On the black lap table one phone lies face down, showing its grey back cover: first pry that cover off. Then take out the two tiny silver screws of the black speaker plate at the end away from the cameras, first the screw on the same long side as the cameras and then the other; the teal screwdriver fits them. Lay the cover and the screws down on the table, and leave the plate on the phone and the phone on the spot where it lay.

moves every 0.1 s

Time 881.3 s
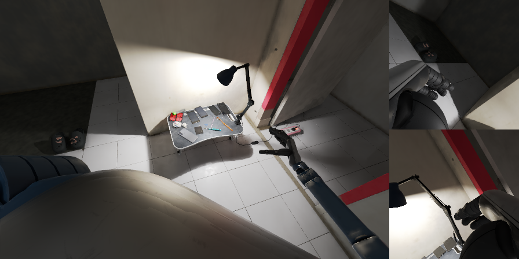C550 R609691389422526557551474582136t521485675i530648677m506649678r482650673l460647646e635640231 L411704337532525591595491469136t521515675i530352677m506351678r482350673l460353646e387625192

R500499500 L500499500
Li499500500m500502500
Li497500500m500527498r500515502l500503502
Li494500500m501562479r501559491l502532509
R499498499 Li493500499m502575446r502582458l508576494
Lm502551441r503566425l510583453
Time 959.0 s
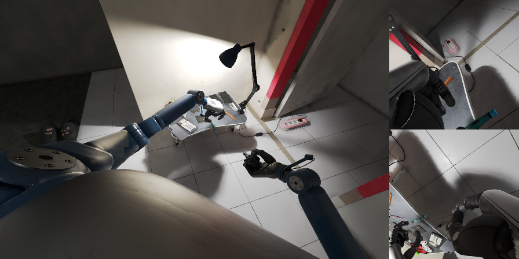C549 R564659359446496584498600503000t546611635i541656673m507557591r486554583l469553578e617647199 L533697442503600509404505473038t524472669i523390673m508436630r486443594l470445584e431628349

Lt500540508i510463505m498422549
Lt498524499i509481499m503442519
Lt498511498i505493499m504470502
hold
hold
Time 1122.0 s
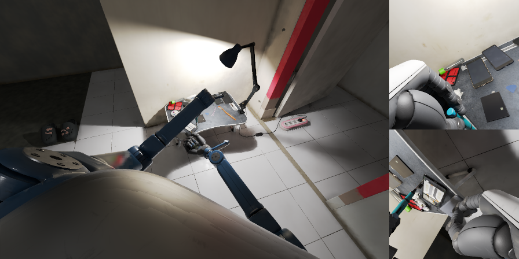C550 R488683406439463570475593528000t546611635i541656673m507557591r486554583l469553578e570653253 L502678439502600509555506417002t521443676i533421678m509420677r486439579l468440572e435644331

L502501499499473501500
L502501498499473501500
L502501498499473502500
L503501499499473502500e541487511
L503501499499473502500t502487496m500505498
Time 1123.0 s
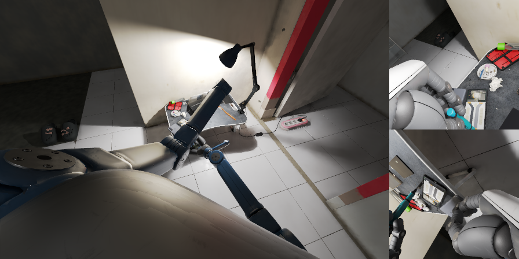C550 R488683406439462570475593528000t546611635i541656673m507557591r486554583l469553578e570653253 L502678439495600506599505490002t520444676i533421678m509420677r486439579l468440572e475635337

hold
hold
hold
L501498499e506498500
L501496499e508498499
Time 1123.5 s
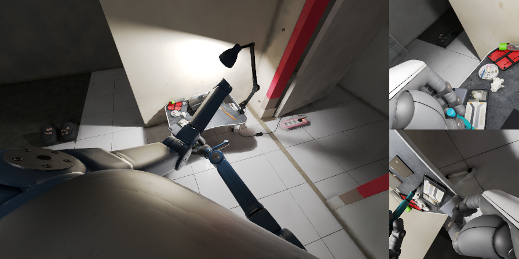C550 R488683406439463570475593528000t546611635i541656673m507557591r486554583l469553578e570653253 L503678439494600506599506491002t520444676i533421678m509420678r486439579l468440572e478634336

L500494499e508498499
L499492499500501500500e506499498
L500494499500510500500
L499497499500522501500
L497499499501536501500
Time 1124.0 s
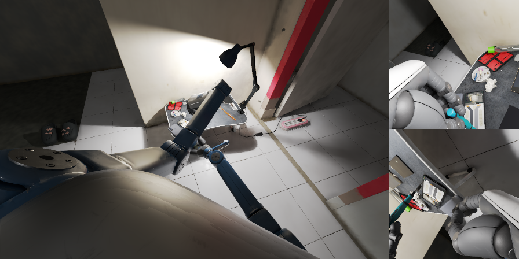C549 R492684408437463568475593527000t546611635i541656673m507557591r486554583l469553578e578654258 L505678441495600506596506471002t520444676i533421678m509420678r486439579l468440572e482639334

L497499500501547500500
L497499500501551499500e432525481
L498498499501552499500
L498498499501552499500
L498498500501552498500e427499496
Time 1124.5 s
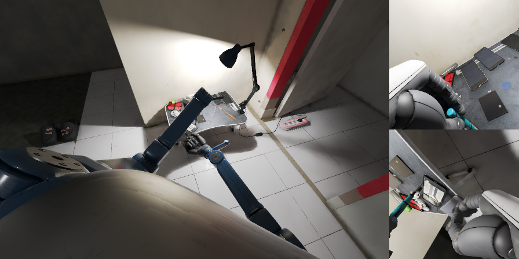C549 R492684408437463568475593528000t546611635i541656673m507557591r486554583l469553578e579654258 L505678442500600506532506406002t520444676i533421678m509420678r486439579l468440572e448650326

L498497500501550497500
L499497500500547497500
L500497500500544497500
L499497501500541496500
L499497501500539496500
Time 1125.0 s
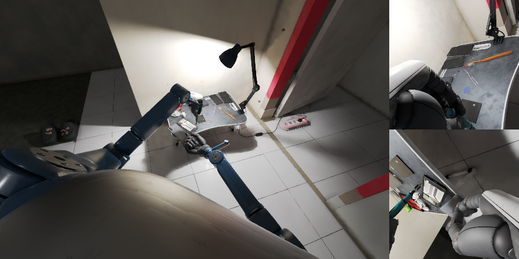C550 R487687406438463569475593528000t546611635i541656673m507557591r486554583l469553578e570657253 L501681439504600502449504414002t520444676i533421678m509420678r486439579l468440572e412643331

L499497502500537497500
L499497502500536497500
L499497502499536497500
L500497502499535498500e504473529
L501497502499535498500e509470533
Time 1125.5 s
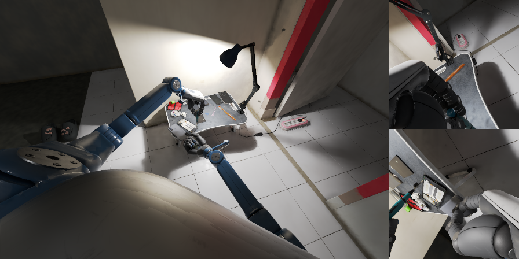C550 R486689405437463568475593528000t546611635i541656673m507557591r486554583l469553578e571659254 L500683439505600498407504464002t520444676i533421678m509420678r486439579l468440572e405630342

L500496502499536498500
L501497502499537499500
L502497501499539499500
L502497500499538500500e550470534
L502497500499535501500
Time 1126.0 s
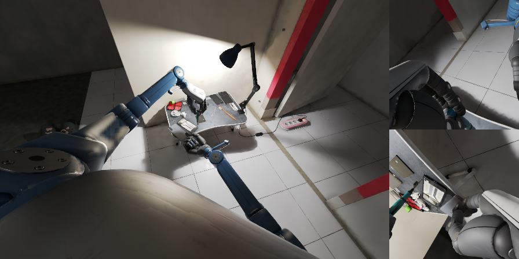C550 R487687406438462569475593528000t546611635i541656673m507557591r486554583l469553578e570657253 L502681440504600494406506534002t520444676i533421678m509420678r486439579l468440572e422616360

L502497501499528501500
L502499500499521501500
L500500499500512501500
hold
L500499499
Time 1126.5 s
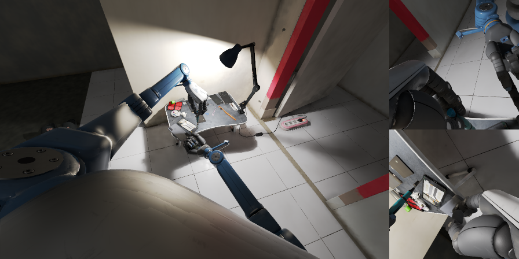C550 R486689405437463568475593528000t546611635i541656673m507557591r486554583l469553578e571659254 L500683440502600493417506556002t520444676i533421678m509420678r486439579l468440572e436609365

L501498499499500501500
hold
L500498499500500501500
hold
hold
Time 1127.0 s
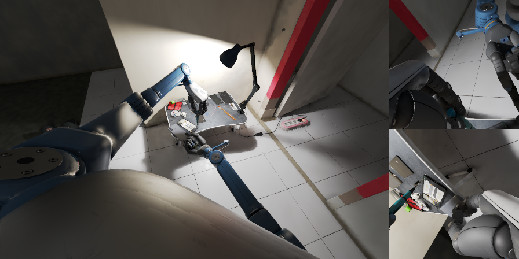C550 R486689405437463568475593528000t546611635i541656673m507557591r486554583l469553578e571659254 L500683440501600492417505556002t520444676i533421678m509420678r486439579l468440572e438608366

L499498498
hold
L499498499
hold
L500498499
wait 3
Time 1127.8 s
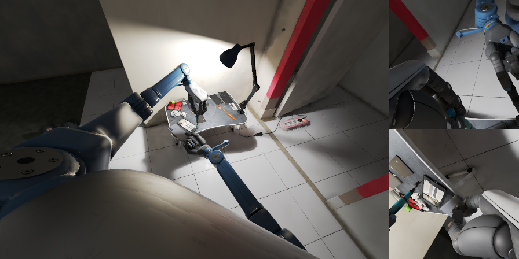C550 R486689405437463568475593528000t546611635i541656673m507557591r486554583l469553578e571659254 L500683440501600492417505556002t520444676i533421678m509420678r486439579l468440572e437608366

L499499498
L499500498
L500500499
L500501499
L500502499
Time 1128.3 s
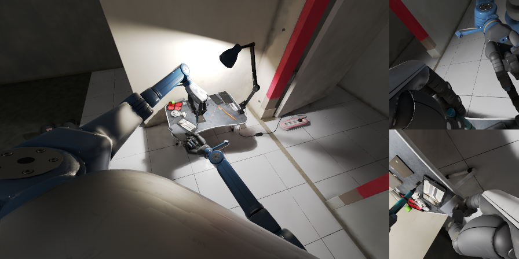C550 R486689405437463568475593528000t546611635i541656673m507557591r486554583l469553578e571659254 L500684440501600492417506556002t520444676i533421678m509420678r486439579l468440572e437609366

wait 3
L500501498
L500500498
L499499498
hold
hold
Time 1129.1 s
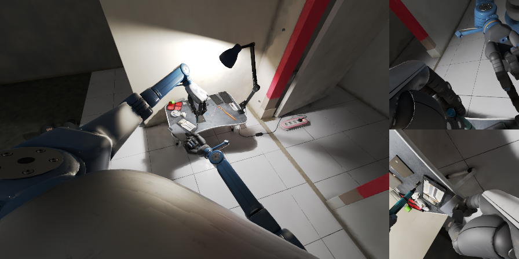C550 R486689405437463568475593528000t546611635i541656673m507557591r486554583l469553578e571659254 L500684440501600492417505556002t520444676i533421678m509420678r486439579l468440572e437609366

hold
L500499499
hold
hold
L501499499
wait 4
L500500499
Lt503488495i498508496
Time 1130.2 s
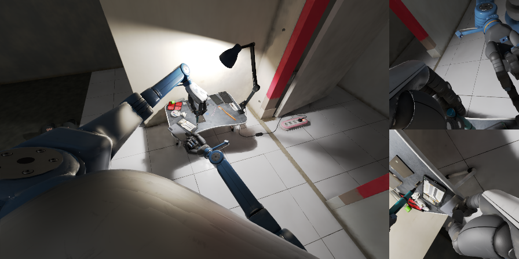C550 R486689405437463568475593528000t546611635i541656673m507557591r486554583l469553578e571659254 L500684440501600492417505556002t520444676i533421678m509420678r486439579l468440572e438609366

L500501499
hold
L500501499
hold
hold
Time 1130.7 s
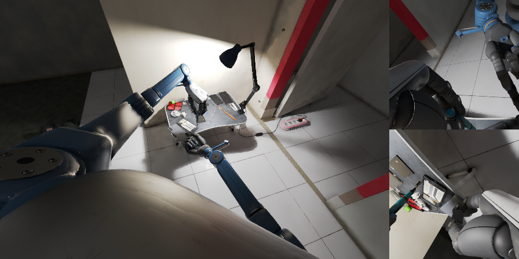C550 R486689405437463568475593528000t546611635i541656673m507557591r486554583l469553578e571659254 L500684440501600492417506556002t520444676i533422677m509420677r486439579l468440572e438608366

hold
L499499499
L499498499
L500498499
L501497499
hold
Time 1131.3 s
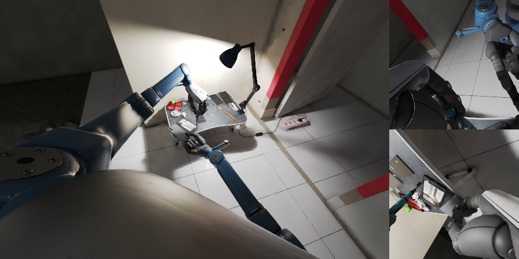C550 R486689405437463568475593528000t546611635i541656673m507557591r486554583l469553578e571659254 L500684440501600492417506556002t520444676i533421677m509420677r486439579l468440572e438608366

hold
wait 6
L501498499
hold
L502498499
hold
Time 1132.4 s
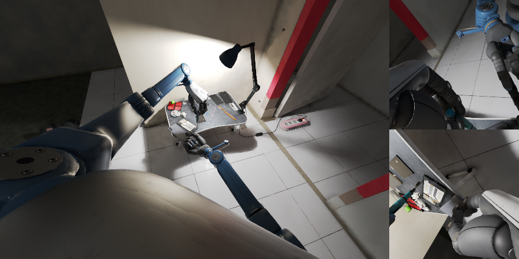C550 R486689405437463568475593528000t546611635i541656673m507557591r486554583l469553578e571659254 L501684440501600492417506556002t520444676i533421677m509420677r486439579l468440572e438608366

hold
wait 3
L500499499
L500500499
L501500498
L500500498
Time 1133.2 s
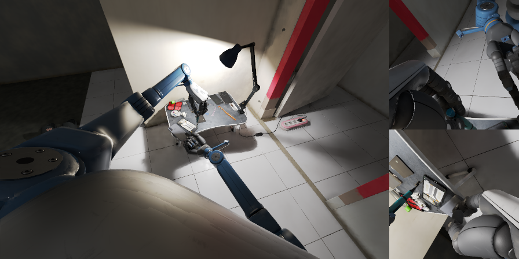C550 R486689405437463568475593528000t546611635i541656673m507557591r486554583l469553578e571659254 L501684440501600492417506556002t520444676i533421677m509420677r486439579l468440572e439608366

L500501499
hold
hold
hold
L499500498500495500500
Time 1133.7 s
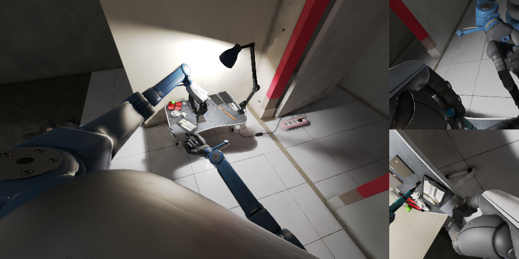C550 R486689405437463568475593528000t546611635i541656673m507557591r486554583l469553578e571659254 L501684441501600492417506555002t520444675i533421677m509420677r486439579l468440572e439608366

L498500498500488500500
L497501499500480500500
L498501499500475499500e462519484
L497501499501473499500
L497501498501473499500
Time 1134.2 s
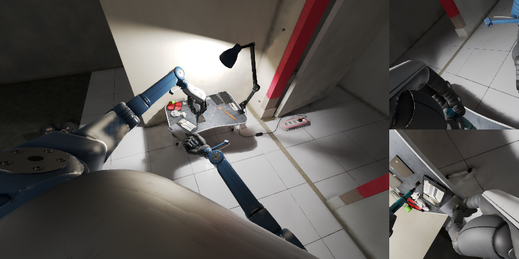C550 R487687406438463569475593528000t546611635i541656673m507557591r486554583l469553578e570657253 L502683441503600493402504520002t520444675i533422677m509420677r486439579l468440572e423615361

L497501498500473499500
L498501498500472499500
L498501497501472499500
L498501497501473499500
L498501497501473499500
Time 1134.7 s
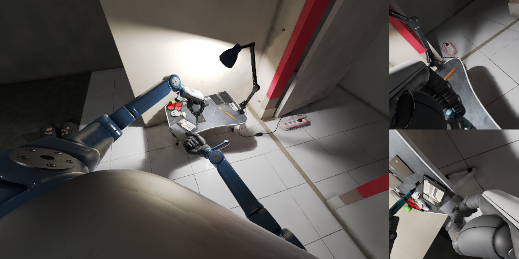C550 R487687406438463569475593528000t546611635i541656673m507557591r486554583l469553578e570657253 L501683441506600496405505469002t520444675i533422677m509420677r486439579l468440572e406622350

L499502497500473499500
L498501496500473499500
L499501496501473500500
L500501497501473500500
L500502497501473500500
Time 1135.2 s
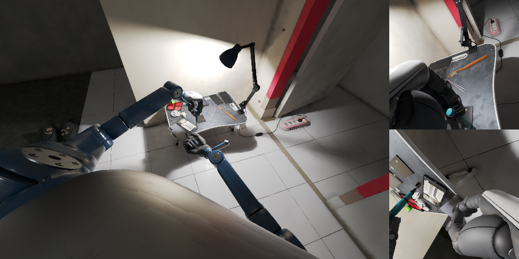C550 R488683406439462569475593528000t546611635i541656673m507557591r486554583l469553578e570653253 L501678441508600500432506427002t520444675i533422677m509420677r486439579l468440572e398622343

L500502496500473501500
L500501496500473501500
L501501497500473501500
L500501497500473501500
L501501497500473501500
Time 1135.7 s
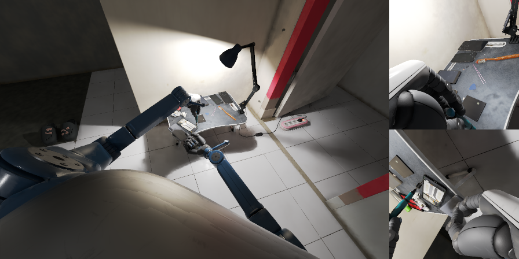C550 R488683406439463569475593528000t546611635i541656673m507557591r486554583l469553578e570653253 L501678440508600504476506403002t520444675i533422677m509420677r486439579l468440572e404632335

L501501497500472502500
L502501497500473502500
L502501498500473502500
L501501498500473502500
L502500497499473502500
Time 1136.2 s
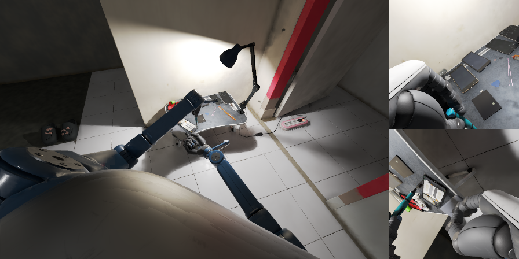C550 R488683406439463570475593528000t546611635i541656673m507557591r486554583l469553578e570653253 L500679439505600507526506404002t521444675i533421677m509420677r486439579l468440572e420641331

L503500498499472502500
L503499498500472502500
L503499498500473502500e542499507
L503499498499473502500
L503499499499473502500
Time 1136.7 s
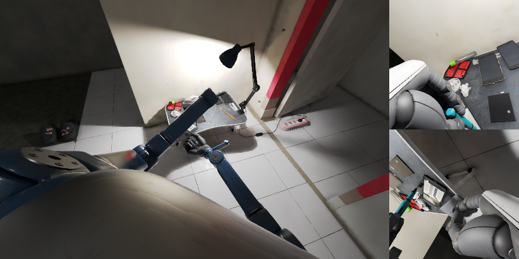C549 R492684408437462568475593528000t546611635i541656673m507557591r486554583l469553578e578654258 L504680441501600508572505431002t521444675i533421677m509420677r486439579l468440572e448645333

L503498498500473502500t503488497i499507498m500506498
L503499498500472502500
L503499499499472501500
L503499500499473501500
L503499500499474501500e544483510
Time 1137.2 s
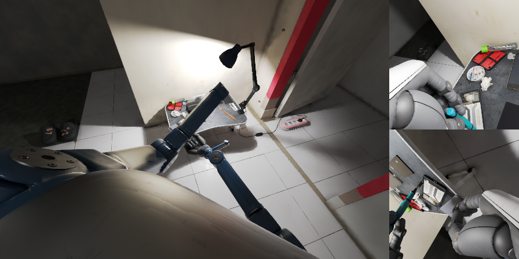C549 R492684408437463568475593528000t546611635i541656673m507557591r486554583l469553578e578654258 L505680441497600507597505474002t521443676i534421678m509420678r486439579l468440572e469640337

L503498499500478501500t502487495i498506498m500506497e546487502
L503499498500484502500e541490498
L502499498500492502500
L501499499500497501500
hold
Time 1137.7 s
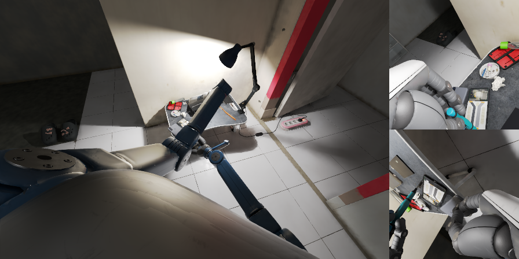C550 R488683406439463570475593528000t546611635i541656673m507557591r486554583l469553578e570653253 L502678438495600506599506491002t521443676i534421678m509420678r486439579l468440572e477635335

hold
hold
hold
L500496499e506498499
L500494499e508498498
L500492499e508498498
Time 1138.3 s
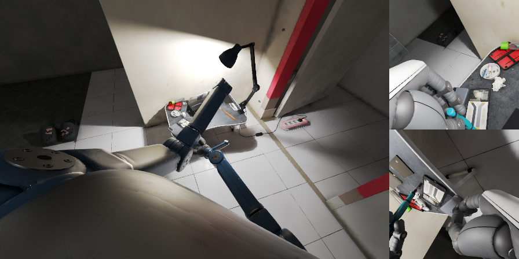C550 R488683406439462570475593528000t546611635i541656673m507557591r486554583l469553578e569653253 L502678438495600506599506491002t521443676i534421678m509420678r486439579l468440572e479635335

L500492500500502501500e505500498
L500494500501511501500e494508494
L499497500501522500500
L496498500500536500500
L496499500501546500500
